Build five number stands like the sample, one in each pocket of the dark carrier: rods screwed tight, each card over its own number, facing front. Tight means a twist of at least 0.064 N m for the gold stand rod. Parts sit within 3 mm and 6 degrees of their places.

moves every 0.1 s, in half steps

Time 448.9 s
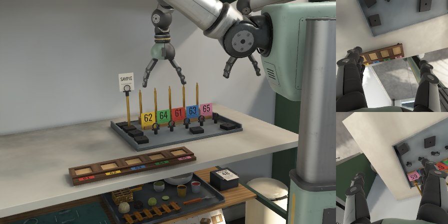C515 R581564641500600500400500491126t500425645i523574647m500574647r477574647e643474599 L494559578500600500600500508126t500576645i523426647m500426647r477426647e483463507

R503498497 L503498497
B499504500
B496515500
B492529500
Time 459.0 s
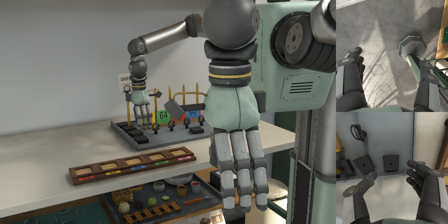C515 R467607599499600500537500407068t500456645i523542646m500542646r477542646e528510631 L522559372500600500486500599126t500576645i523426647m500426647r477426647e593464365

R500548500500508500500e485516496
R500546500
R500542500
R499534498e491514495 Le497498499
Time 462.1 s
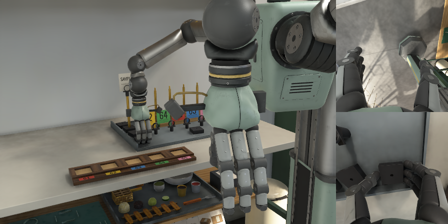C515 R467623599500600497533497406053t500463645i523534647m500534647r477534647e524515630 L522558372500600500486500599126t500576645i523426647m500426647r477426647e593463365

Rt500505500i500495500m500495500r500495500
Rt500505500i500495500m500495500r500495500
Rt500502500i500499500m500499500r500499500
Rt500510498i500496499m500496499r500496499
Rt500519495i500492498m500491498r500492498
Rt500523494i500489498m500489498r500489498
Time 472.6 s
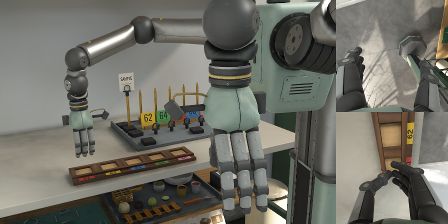C515 R424608525502600497540496409000t500492645i523506647m500507647r477506647e477510573 L522559371500600501486500599126t500576645i523426647m500426647r477426647e594464366

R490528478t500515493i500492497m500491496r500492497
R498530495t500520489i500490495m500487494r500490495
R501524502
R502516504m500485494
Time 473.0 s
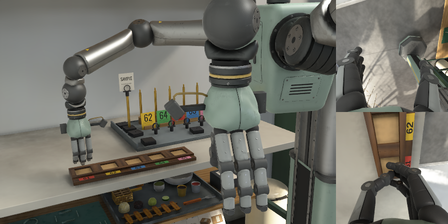C515 R423614523501600497540497409000t500498643i523496642m500509648r477496642e476513568 L522559372500600500486500599126t500576645i523426647m500426647r477426647e594464366

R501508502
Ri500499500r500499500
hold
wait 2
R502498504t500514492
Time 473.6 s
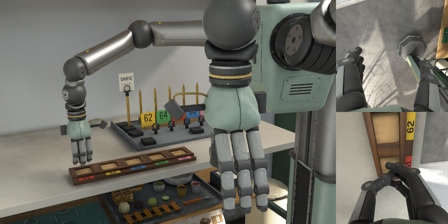C515 R423614523501600497540497409000t500498642i523495642m500509648r477495642e476513568 L522559371500600501486499599126t500576645i523426647m500426647r477426647e594464366

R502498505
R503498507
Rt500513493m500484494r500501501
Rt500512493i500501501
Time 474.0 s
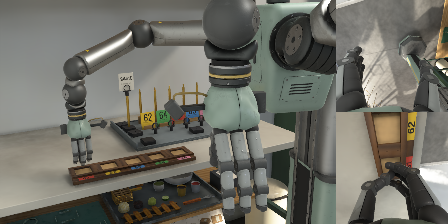C515 R423614523501600497540497409000t500499643i523495642m500510648r477496642e476513568 L522559371500600501486499599126t500576645i523426647m500426647r477426647e594464366

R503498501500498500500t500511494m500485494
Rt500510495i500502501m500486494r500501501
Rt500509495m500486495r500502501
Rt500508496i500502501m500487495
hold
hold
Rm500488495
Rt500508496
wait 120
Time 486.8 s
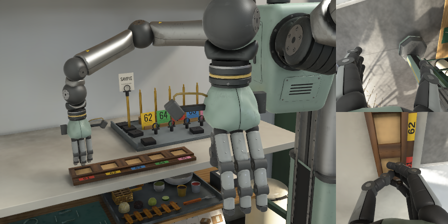C515 R423614523501600497541497409000t500497644i523497643m500509648r477498644e476513568 L522559371500600501486499599126t500576645i523426647m500426647r477426647e594464366

R503496507500498500500t500507496i500501501m500489496r500501501
R508492514501496502500t500497499i500511503m500498498r500511503
R517484523501490502500t500477502i500524504m500516499r500524504
R523478532501484502500t500469502i500536502m500523499r500536502
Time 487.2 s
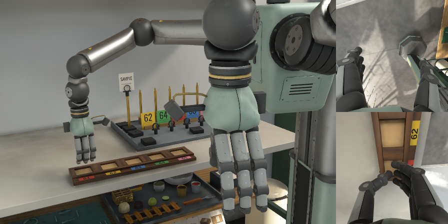C515 R425612527501600498546498411011t500487645i523512647m500516647r477512647e476512571 L522559371500600501486499599126t500576645i523426647m500426647r477426647e594464366

R528472544503478501500t500469501i500528500m500528499r500528500
R536472552503472501500t500477499i500521499r500521499
R541472558503468501500t500487499
R545474563503468501500m500504500
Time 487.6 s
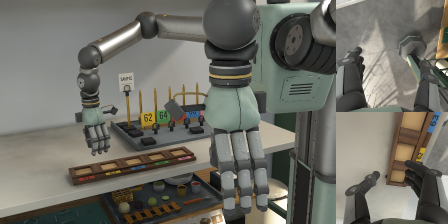C515 R433606538500600500564500423060t500461645i523538646m500538646r477538646e481506584 L522559371500600501486499599126t500576645i523426647m500426647r477426647e594464366

R545482563500468500500r500502500
R546492560499466498500
R547498562499466498500
R543498564499466498500
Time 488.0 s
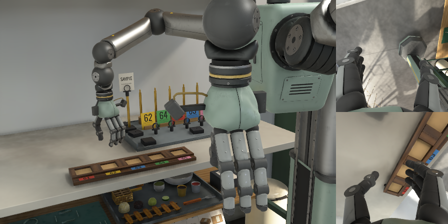C515 R443605551500600499581500442062t500460645i523539646m500539647r477539646e489504598 L522559372500600501486499599126t500576645i523426647m500426647r477426647e594464366

R543498564501466497500e536490552
R544496559502466499500
R546498560500466500500
R546500560499468498500
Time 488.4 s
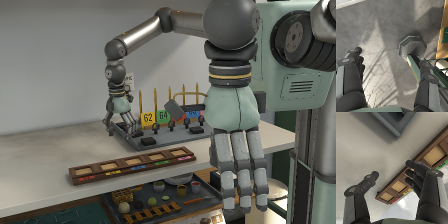C515 R452605564501600499593499464062t500460645i523539646m500539647r477539646e498502610 L522559372500600501486499599126t500576645i523426647m500426647r477426647e593463365

R544498561499466498500
R542498560499466498500
R542498560500466500500
R544498559502466499500
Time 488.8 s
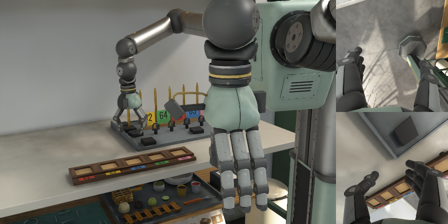C515 R461605577501600499599499489062t500460645i523539646m500539647r477539646e509504621 L522559372500600500486500599126t500576645i523426647m500426647r477426647e593463365

R545496557502466499500
R545496557499466498500
R545498559499466498500
R543502558502466499500
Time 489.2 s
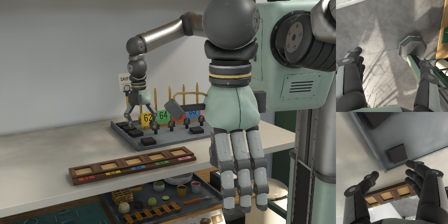C515 R470604590502600500599498515062t500460645i523539646m500539647r477539646e522507629 L522558372500600500486500599126t500576645i523426647m500426647r477426647e593463365

R534512546502468499500
R524524531499472498500
R513532514500476500500
R505534502500480500500
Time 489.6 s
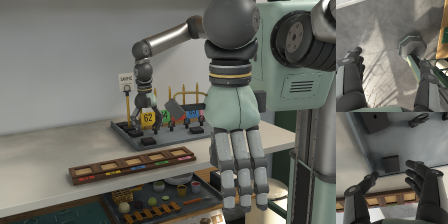C515 R475610595503600500594497535062t500460645i523539646m500539647r477539646e529511632 L522558372500600500486500599126t500576645i523426647m500426647r477426647e593463365

R501524497500488500500
R502514499500494500500
R502504499501496502500
hold
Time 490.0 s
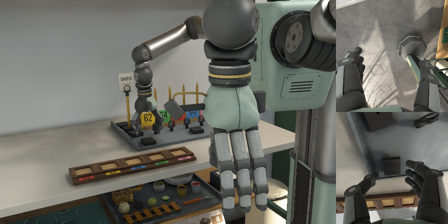C515 R474613595502600501592497539062t500460645i523539646m500539647r477539646e528511632 L522558372500600500486500599126t500576645i523426647m500426647r477426647e593463365

R503498501500500500500
hold
hold
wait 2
R504498498
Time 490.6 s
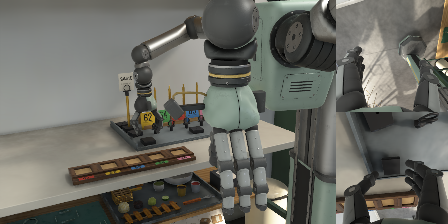C515 R474613595503600501592497539062t500460645i523539646m500539647r477539646e528511632 L522559372500600500486500599126t500576645i523426647m500426647r477426647e593463365

R503498497
hold
hold
R502500499
hold
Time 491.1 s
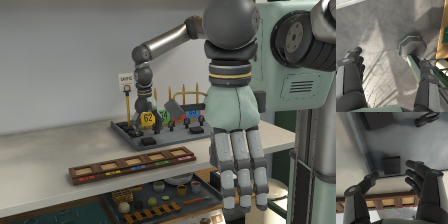C515 R475613595503600501592497539062t500460645i523539646m500539647r477539646e528511631 L522558372500600500486500599126t500576645i523426647m500426647r477426647e593463365

hold
R502502499
R501506502
R501514502e496510500
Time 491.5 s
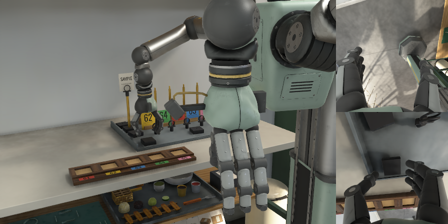C515 R474614595503600501592497539062t500460645i523539646m500539647r477539646e527511631 L522559372500600500486500599126t500576645i523426647m500426647r477426647e593463365

R503520501
R504526500
R503530501
R503528501e492512497
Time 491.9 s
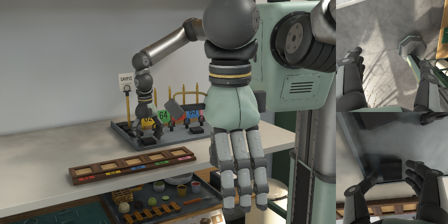C515 R475620595503600501592497539062t500460645i523539646m500539647r477539646e526513631 L522558372500600500486500599126t500576645i523426647m500426647r477426647e593463365

R503522501
R502514499
R502508499500498500500
hold
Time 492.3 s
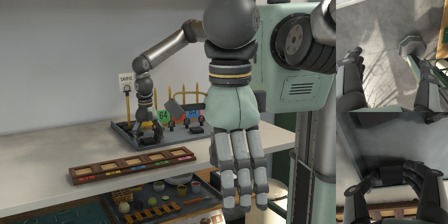C515 R475623595503600501592497540062t500460645i523539646m500539647r477539646e525515630 L522558372500600500486500599126t500576645i523426647m500426647r477426647e593464366

hold
hold
R503500501
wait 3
Rt500499501
hold
hold
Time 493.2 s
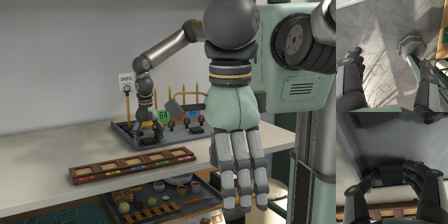C515 R475623595503600501592497540062t500459645i523539646m500539647r477539646e525515631 L522559372500600500486500599126t500576645i523426647m500426647r477426647e593464366

Rt500503500i500497500m500497500r500497500
Rt500505500i500495500m500495500r500495500
Rm500495500r500495500
Rt500505500i500495500m500495500r500495500
Rt500505500i500495500m500495500r500495500
